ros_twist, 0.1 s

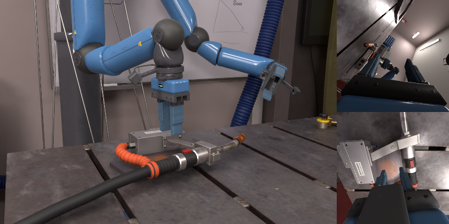R 369 -320 100, 3 3 -100, 83 -55 1, 37. L 573 30 167, 6 -99 -11, 40 -8 91, 70. Camera 665 -1094 333, -36 91 -23, 93 37 1

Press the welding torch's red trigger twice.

right_twist: {linear: {x: 0.143, y: -0.098, z: -0.015}, angular: {x: -0.11, y: 0.06, z: 0.17}}
right_gripper: {position: 0.000}
left_twist: {linear: {x: -0.003, y: 0.002, z: 0.000}, angular: {x: 0.00, y: 0.00, z: 0.00}}
left_gripper: {position: 0.070}
